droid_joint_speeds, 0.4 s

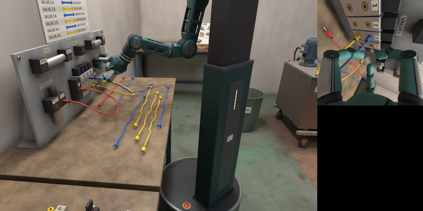R joints -69 4 104 -6 -75 63, 346 408 988, 82 38 -42, 54 -29 79, 32, tips 0 -24 136, 21 12 136, -21 12 137. Torso joints 796. Base. Camera -690 864 1290, 71 -56 -42, -62 -78 -2

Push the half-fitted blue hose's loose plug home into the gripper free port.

[0.10, -0.18, 0.24, -0.12, -0.01, 0.59, 0.78, 0.000, 0.000, 0.000, 0.000, 0.000, 0.000, 0.000, 0.000, 0.000, 0.000, 0.000, 0.000, 0.000]
